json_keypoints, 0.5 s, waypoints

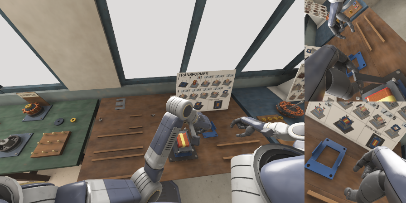R 306 -500 917, 1 19 -98, 100 -1 1, 24, tips 15 20 124, 15 74 125, 6 44 74, -10 41 66, -21 39 59. L 292 -247 982, 1 -5 -100, -1 100 -5, 5, tips 15 -33 124, 15 -62 125, 7 -45 62, -10 -43 56, -22 -41 51. Base. Camera 109 -11 1455, 65 -7 -76, -10 -99 0
{"right": {"points": [305.3, -522.8, 1034.6, 284.6, -499.7, 916.6, 328.2, -500.1, 916.9], "thumb": [15.1, 20.0, 124.2], "index": [15.4, 73.7, 124.9], "middle": [6.1, 43.6, 74.2], "ring": [-9.7, 40.6, 65.6], "little": [-21.0, 38.7, 59.2]}, "left": {"points": [291.7, -240.2, 1102.1, 292.2, -234.0, 981.6, 292.5, -259.3, 983.0], "thumb": [15.1, -33.2, 123.9], "index": [15.3, -62.1, 125.1], "middle": [6.8, -44.9, 62.4], "ring": [-10.0, -43.1, 55.8], "little": [-21.8, -41.5, 50.7]}, "base": [0.0, 0.0, 0.000]}

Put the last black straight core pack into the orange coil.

{"right": {"points": [305.4, -522.0, 1034.7, 284.9, -499.2, 916.6, 328.4, -499.7, 917.0], "thumb": [15.7, 20.0, 124.2], "index": [15.9, 73.5, 125.8], "middle": [6.0, 43.6, 74.3], "ring": [-9.7, 40.6, 65.7], "little": [-20.8, 38.6, 59.2]}, "left": {"points": [280.3, -235.1, 1097.3, 281.2, -231.8, 977.0, 281.6, -251.7, 978.1], "thumb": [15.8, -43.3, 120.9], "index": [17.2, -49.8, 121.2], "middle": [6.7, -45.0, 62.5], "ring": [-10.3, -42.5, 55.9], "little": [-21.2, -41.0, 51.1]}, "base": [-0.4, 0.0, 0.000]}
